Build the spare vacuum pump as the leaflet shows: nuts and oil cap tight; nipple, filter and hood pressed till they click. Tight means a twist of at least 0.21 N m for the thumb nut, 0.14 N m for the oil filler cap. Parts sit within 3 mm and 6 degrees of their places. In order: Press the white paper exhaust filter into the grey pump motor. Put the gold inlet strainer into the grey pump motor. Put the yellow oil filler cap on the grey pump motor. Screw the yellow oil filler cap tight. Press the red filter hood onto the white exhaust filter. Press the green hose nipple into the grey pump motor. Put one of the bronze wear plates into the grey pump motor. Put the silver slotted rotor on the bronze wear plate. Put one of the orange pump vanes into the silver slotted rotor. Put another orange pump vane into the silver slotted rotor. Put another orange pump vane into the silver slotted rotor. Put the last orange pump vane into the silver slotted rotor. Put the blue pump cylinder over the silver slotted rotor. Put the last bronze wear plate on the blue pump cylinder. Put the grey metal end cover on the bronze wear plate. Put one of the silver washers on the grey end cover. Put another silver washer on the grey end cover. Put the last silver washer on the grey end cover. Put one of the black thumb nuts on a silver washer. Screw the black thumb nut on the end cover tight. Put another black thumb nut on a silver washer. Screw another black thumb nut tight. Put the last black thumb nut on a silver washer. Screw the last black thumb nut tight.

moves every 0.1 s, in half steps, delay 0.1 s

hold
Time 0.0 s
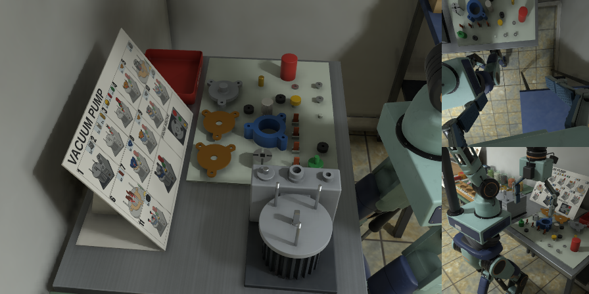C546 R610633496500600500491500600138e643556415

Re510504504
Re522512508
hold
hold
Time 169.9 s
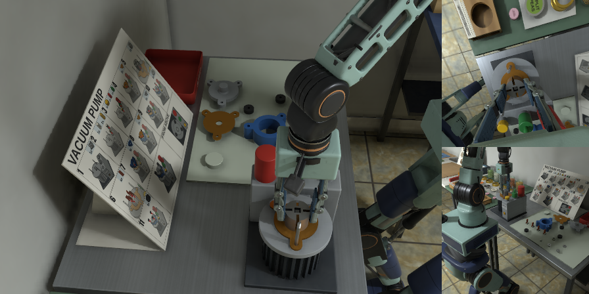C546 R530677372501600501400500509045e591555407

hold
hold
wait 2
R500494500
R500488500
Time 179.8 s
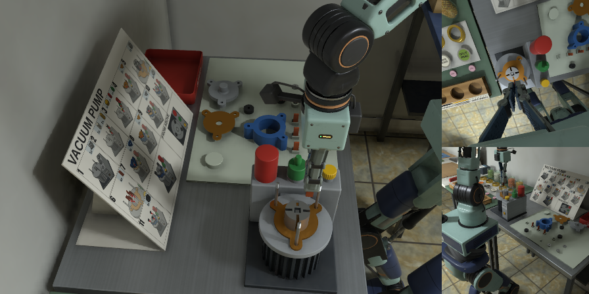C546 R533659373501600500510500600003e603550409

R498532499499500502500
R500520500
R502510501
hold
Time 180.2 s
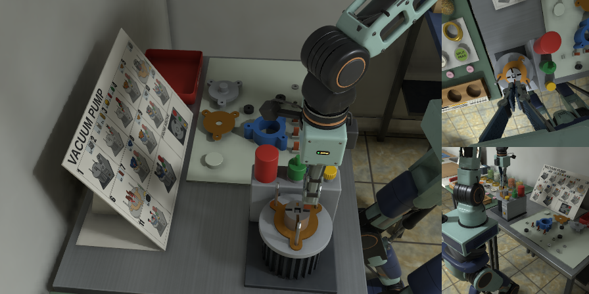C546 R533664372500600500510500600003e601551408

hold
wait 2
R498500499
R498504499
R500508500
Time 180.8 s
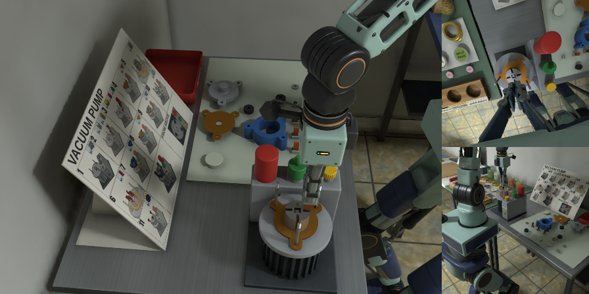C546 R533665372500600500510500600003e601551408

R500508500
R500508500
R500508500
R501510498
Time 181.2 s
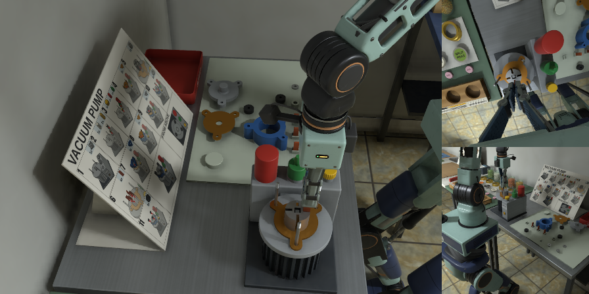C546 R533666372500600500510500600003e600551408

R501510498
R500508500
R500506500
R500508500
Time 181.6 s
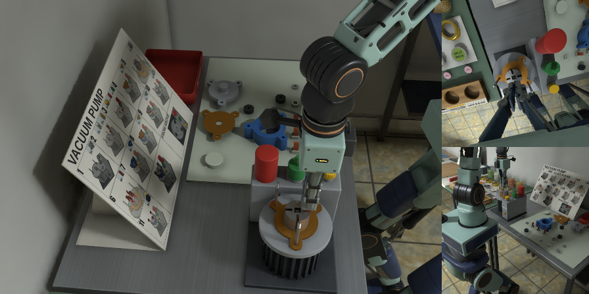C546 R533668372500600500510500600003e599552408

R500508500
R500508500
R500508500
R500508500
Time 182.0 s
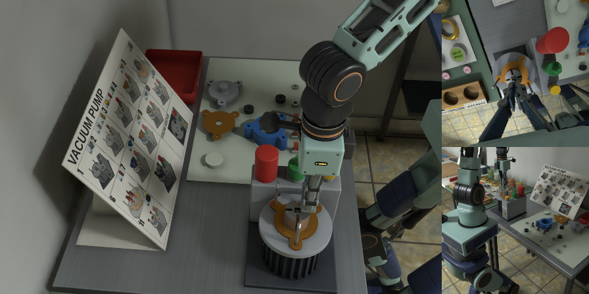C546 R533670372500600500510500600003e598552407

R498508499
R500506500
hold
R500500500
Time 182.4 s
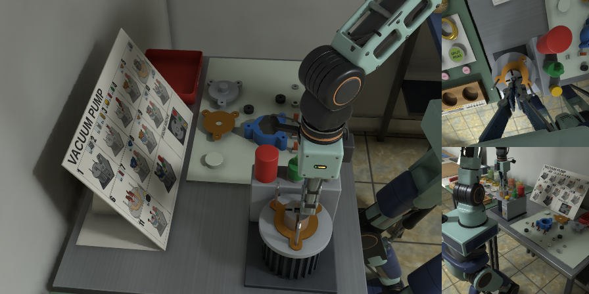C546 R533671372500600500510500600003e598552407

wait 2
R500502500
R499502502
R499502502
hold
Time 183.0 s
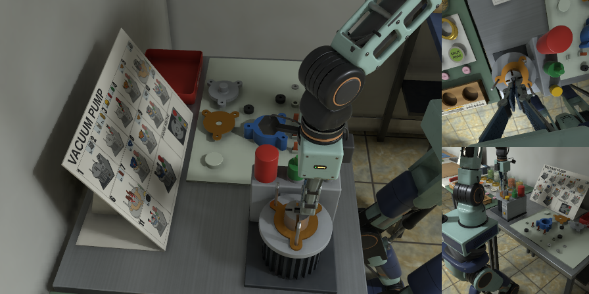C546 R533672372500600500510500600003e597552407

hold
R500500500500500500514
R500500500500500500510
hold
hold
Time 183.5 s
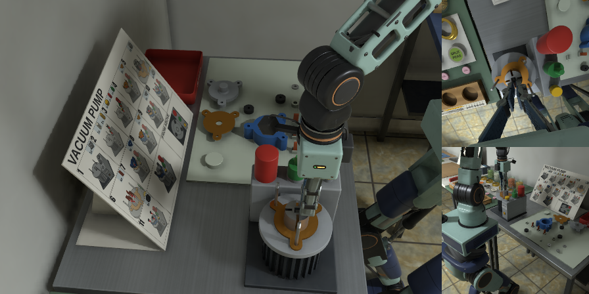C546 R533672372500600500510500600015e597552407

hold
hold
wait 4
R497494500
R496484502
